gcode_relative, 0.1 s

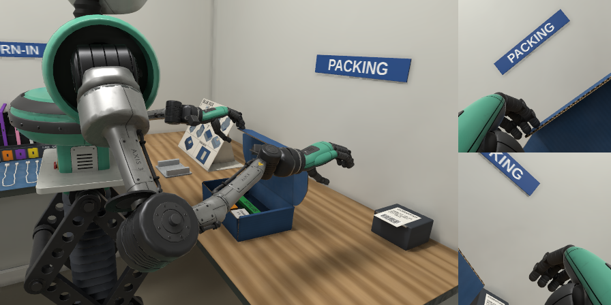R 553 -244 234, 74 0 -68, 68 0 74, 46, tips 15 16 124, 21 77 125, 4 77 125, -13 79 121, -27 80 110. L 445 119 257, 67 0 -74, -74 1 -67, 47, tips 15 -17 124, 21 -79 125, 4 -79 125, -12 -78 122, -27 -80 109. Base. Camera -38 -843 524, 42 86 -30, 90 -42 4

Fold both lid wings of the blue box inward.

T1 G91 G1 X0.0 Y0.0 Z0.0 A0.0 B0.0 C0.0 S46.9
T2 G91 G1 X3.9 Y20.7 Z-1.2 A0.2 B2.1 C-0.1 S46.9
